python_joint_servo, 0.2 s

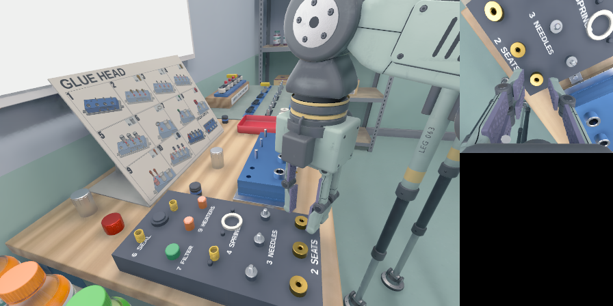R joints -50 103 72 116 -110 -100 -85, 626 -74 36, 0 0 -100, 26 -96 0, 34. Torso joints 587. Base. Camera 828 105 277, -37 -80 -48, -89 45 -6
arm.servo_j([-0.874, 1.804, 1.256, 2.028, -1.924, -1.743, -1.490])
arm.gripper.move(0.034)
torso.move(0.587)
base.move(0.000, 0.000, 0.000)

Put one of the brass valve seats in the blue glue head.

arm.servo_j([-0.872, 1.790, 1.274, 2.038, -1.904, -1.732, -1.494])
